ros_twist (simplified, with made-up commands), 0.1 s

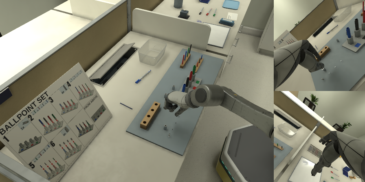R 604 -318 418, 0 0 -100, 100 0 0, 104, tips 9 -10 133, 25 112 135, 7 113 135, -11 113 131. L 555 459 112, 9 -3 -100, -96 26 -9, 4, tips 16 -36 135, 17 -65 136, 7 -47 80, -10 -44 71. Base. Camera 394 1126 865, 33 -65 -69, -89 -46 1

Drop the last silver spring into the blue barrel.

right_twist: {linear: {x: 0.000, y: 0.000, z: 0.000}, angular: {x: 0.00, y: 0.00, z: 0.00}}
right_gripper: {position: 0.104}
right_thumb: {thumb_x: 0.000, thumb_y: 0.000, thumb_z: 0.000}
right_index: {index_x: 0.000, index_y: 0.000, index_z: 0.000}
right_middle: {middle_x: 0.000, middle_y: 0.000, middle_z: 0.000}
right_ring: {ring_x: 0.000, ring_y: 0.000, ring_z: 0.000}
left_twist: {linear: {x: -0.018, y: 0.167, z: -0.116}, angular: {x: 0.00, y: 0.00, z: 0.00}}
left_gripper: {position: 0.004}
left_thumb: {thumb_x: 0.000, thumb_y: 0.000, thumb_z: 0.000}
left_index: {index_x: 0.000, index_y: 0.000, index_z: 0.000}
left_middle: {middle_x: 0.000, middle_y: 0.000, middle_z: 0.000}
left_ring: {ring_x: 0.000, ring_y: 0.000, ring_z: 0.000}
cmd_vel: {linear: {x: 0.000, y: 0.000}, angular: {z: 0.00}}
